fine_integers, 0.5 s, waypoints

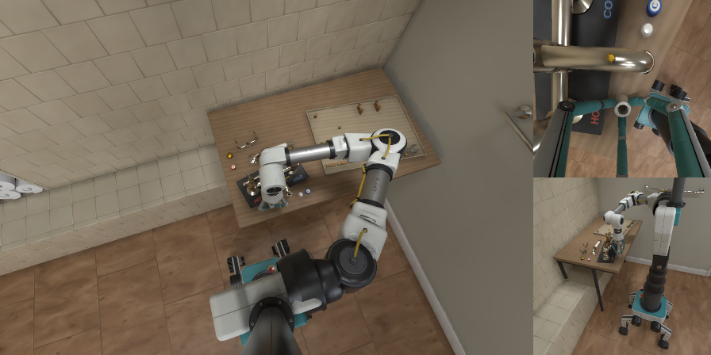R 338 -122 800, 0 0 -100, -99 14 0, 22, tips 0 -17 199, 16 9 199, -14 8 199. Base. Camera 85 -24 1814, 34 -10 -93, -30 -95 0
33833,-12192,79972,20548,-23707,4,2207,0,-1722,19863,1617,915,19921,-1429,826,19870,0,0,0

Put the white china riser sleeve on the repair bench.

33834,-12253,79303,20583,-23694,16,790,0,-1247,19770,937,409,19726,-854,439,19675,0,1,-1
